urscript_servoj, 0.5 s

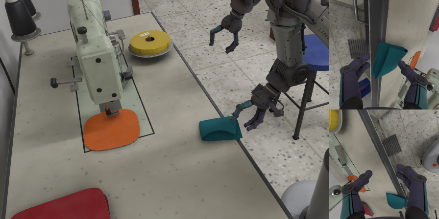R joints 117 18 66 91 -83 -58 -131, 416 -22 112, 39 16 -91, -84 -35 -42, 39, tips 0 -25 96, 8 25 97, -8 25 97. L joints 134 -3 27 139 -109 -60 -5, 282 176 28, 48 49 -73, 51 52 69, 46, tips 0 29 96, 8 -28 97, -8 -28 97. Torso joints 213. Camera 109 777 594, 42 -64 -64, -87 -48 -10
servoj([2.0402, 0.3129, 1.1477, 1.5883, -1.4495, -1.0141, -2.2848]) # right
rq_move(135) # right
set_thumb([0.000, -0.025, 0.096]) # right
set_index([0.008, 0.025, 0.097]) # right
set_middle([-0.008, 0.025, 0.097]) # right
servoj([2.3455, -0.0515, 0.4772, 2.4278, -1.9099, -1.0493, -0.0955]) # left
rq_move(113) # left
set_thumb([0.000, 0.029, 0.096]) # left
set_index([0.008, -0.028, 0.097]) # left
set_middle([-0.008, -0.028, 0.097]) # left
set_torso([0.213])

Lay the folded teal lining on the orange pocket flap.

rq_move(133) # right
set_thumb([0.000, -0.026, 0.096]) # right
set_index([0.008, 0.026, 0.097]) # right
servoj([2.2341, -0.0619, 0.3813, 2.3704, -2.0382, -1.0646, -0.0245]) # left
rq_move(110) # left
set_thumb([0.000, 0.030, 0.096]) # left
set_index([0.008, -0.029, 0.097]) # left
set_middle([-0.008, -0.029, 0.097]) # left
